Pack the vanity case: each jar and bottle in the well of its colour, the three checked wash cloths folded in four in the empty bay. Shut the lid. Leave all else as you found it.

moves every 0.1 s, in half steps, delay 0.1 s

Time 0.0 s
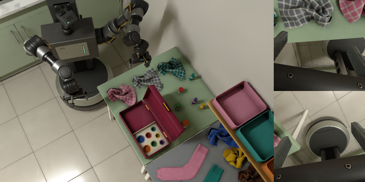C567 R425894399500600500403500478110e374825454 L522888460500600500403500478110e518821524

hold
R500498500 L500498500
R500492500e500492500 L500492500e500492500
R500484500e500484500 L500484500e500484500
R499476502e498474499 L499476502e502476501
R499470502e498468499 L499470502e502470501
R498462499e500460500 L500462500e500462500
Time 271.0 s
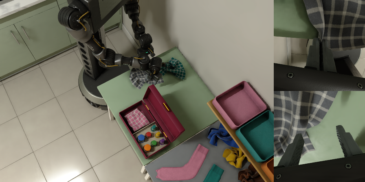C567 R545927450494600494578501437060e471869462 L535933496506599486408500461003e507880577

R520512502502470501500
R518508505502468501500e518488491
R516506509502468501500
R516506509503468499500
R518506510501468498500
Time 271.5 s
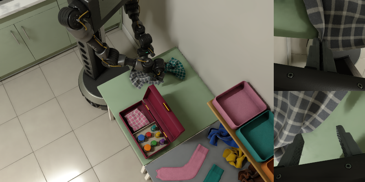C567 R550930451495600495591503459060e476866461 L535933496506599486408500461003e507880577

R516506509500468500500
R515506510502468501500
R518504510502468501500e524484490
R518506510502468501500
R516506509500468500500
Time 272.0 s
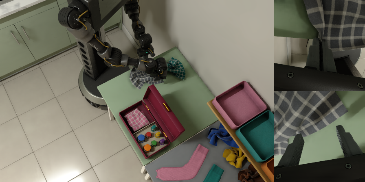C567 R554932453496600494599503487060e481863459 L535933497506599486408500461003e507880577

R516506509500468500500
R516506509502468501500 L499498502
R516506509502468501500
R518506510500468500500 L500500500
R515508510500470500500
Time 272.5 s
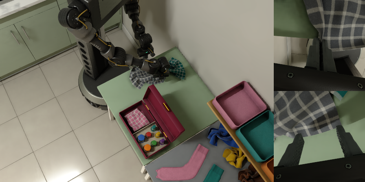C567 R559933455497600494599504516060e487858458 L535933497506599486408500461003e507880578

R514510507502474501500
R508514506502482501500
R507516505500488500500
R502520501
R503518499
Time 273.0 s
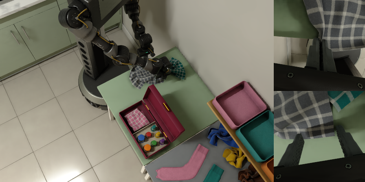C567 R561937457497600493593505536060e493853457 L535933497506599486408500461003e507880577

R500516500
R499510502
R498506499
hold
hold
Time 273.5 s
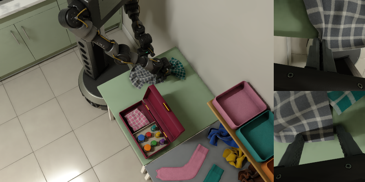C567 R562939457498600493593504536059e495852458 L535933497506599486408500461003e507880577

R498506499499500502495
hold
hold
hold
hold
R496504499499502502494
